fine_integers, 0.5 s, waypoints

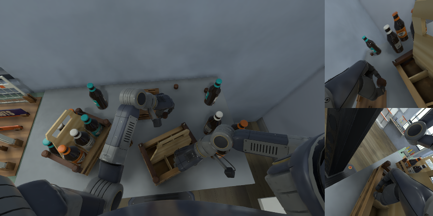R 210 -104 87, 9 5 -99, -36 93 1, 0, tips 15 35 124, 16 55 126, 6 44 74, -9 40 67, -21 39 59. L 426 -52 138, 1 0 -100, -45 89 -1, 12, tips 15 -28 124, 15 -65 125, 7 -45 63, -10 -43 56, -22 -41 51. Base. Head -6 60. Camera 97 -7 773, 49 -5 -87, -10 -99 0
21037,-10439,8696,-5584,29892,471,0,1506,3539,12440,1611,5488,12581,641,4364,7443,-947,4016,6653,-2115,3903,5938,42638,-5196,13843,-7214,30515,-99,1219,1494,-2790,12408,1546,-6496,12535,682,-4522,6298,-969,-4340,5572,-2155,-4141,5101,0,0,0,-1003,10496

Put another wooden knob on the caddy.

21176,-10806,7765,-5624,29883,297,601,1395,3170,12524,1506,6267,12651,639,4357,7445,-950,4021,6656,-2104,3905,5921,37376,-508,14252,-8278,30271,-78,0,1600,-3943,12121,1673,-5411,12235,682,-4527,6294,-979,-4280,5585,-2111,-4122,5125,8,2,0,-1016,10489
